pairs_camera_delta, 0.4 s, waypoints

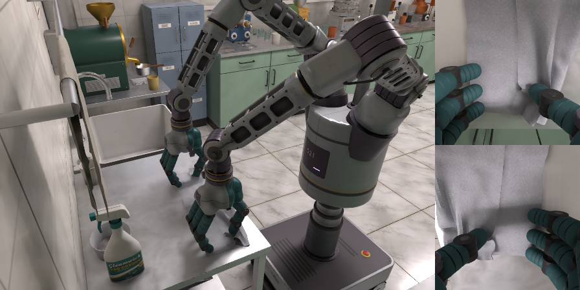R -136 127 1346, 1 85 52, -92 22 -34, 65, tips 0 -48 232, 37 45 234, 0 45 234, -37 45 234. L 8 299 1061, 1 86 52, 90 -23 37, 77, tips 0 50 232, 37 -54 234, 0 -55 234, -37 -54 234. Camera 1695, 0 -86 -52

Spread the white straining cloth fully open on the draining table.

R: position x=+4 y=+4 z=+6 rotation rx=+0.4 ry=+0.4 rz=-0.6 grip=+17 thumb thumb_x=+0 thumb_y=-5 thumb_z=+0 index index_x=+0 index_y=+13 index_z=+1 middle middle_x=+0 middle_y=+12 middle_z=+1 ring ring_x=+0 ring_y=+12 ring_z=+1 | L: position x=+6 y=+4 z=+6 rotation rx=+0.4 ry=+0.1 rz=-1.1 grip=+19 thumb thumb_x=+0 thumb_y=+12 thumb_z=+0 index index_x=+0 index_y=-9 index_z=+1 middle middle_x=+0 middle_y=-8 middle_z=+1 ring ring_x=+0 ring_y=-7 ring_z=+1
